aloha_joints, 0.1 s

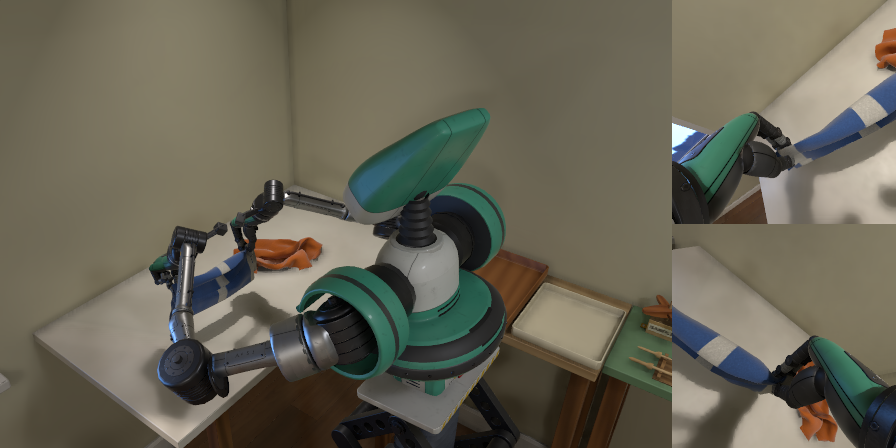R joints 63 24 -51 92 31 -87 46, 598 -78 179, 0 -1 -100, 100 0 0, 3, tips 16 32 125, 25 48 125, 5 51 125, -10 43 56, -22 42 50. L joints 67 40 -55 96 45 -79 42, 598 155 184, 0 0 -100, -100 6 0, 3, tips 15 -37 126, 23 -54 126, 7 -55 125, -10 -43 56, -22 -41 51. Torso joints 276. Base. Camera -424 848 1072, 52 -68 -51, -79 -61 0
[1.167, 0.690, -0.967, 1.672, 0.778, -1.374, 0.729, 0.03, 0.015, -0.037, 0.126, 0.023, -0.054, 0.126, 0.007, -0.055, 0.125, -0.010, -0.043, 0.056, -0.022, -0.041, 0.051, 1.102, 0.418, -0.896, 1.602, 0.538, -1.524, 0.807, 0.03, 0.016, 0.032, 0.125, 0.025, 0.048, 0.125, 0.005, 0.051, 0.125, -0.010, 0.043, 0.056, -0.022, 0.042, 0.050, 0.276, 0.000, 0.000, 0.000]

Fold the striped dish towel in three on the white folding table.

[1.167, 0.690, -0.967, 1.672, 0.778, -1.374, 0.729, 0.00, 0.017, -0.060, 0.117, 0.021, -0.043, 0.122, 0.006, -0.046, 0.121, -0.010, -0.044, 0.055, -0.021, -0.041, 0.051, 1.102, 0.418, -0.895, 1.603, 0.539, -1.524, 0.807, 0.00, 0.017, 0.053, 0.118, 0.021, 0.040, 0.122, 0.005, 0.043, 0.121, -0.011, 0.043, 0.056, -0.021, 0.042, 0.050, 0.276, 0.000, 0.000, 0.000]
